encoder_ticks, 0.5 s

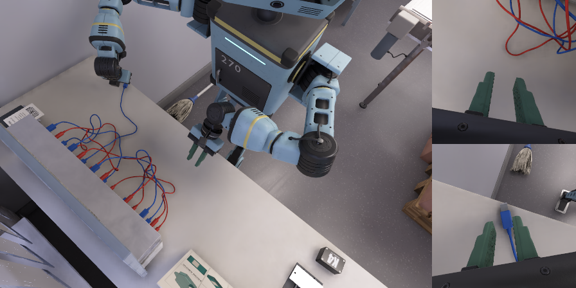R joints 109 65 -120 105 -90 93 10, 332 -433 51, -43 -25 -87, -51 86 0, 24. L joints 114 27 -109 122 -121 77 -79, 452 80 146, 50 -1 -86, -1 -100 0, 27. Torso joints 489. Base. Camera 819 304 1008, -47 -21 -86, -62 77 15
3283,2782,680,3247,1023,3108,2161,24,3347,2352,808,3432,671,2921,1152,27,489,0,0,2048

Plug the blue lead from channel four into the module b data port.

3235,2773,671,3233,993,3060,2171,24,3347,2352,808,3432,671,2922,1152,27,489,0,0,2048
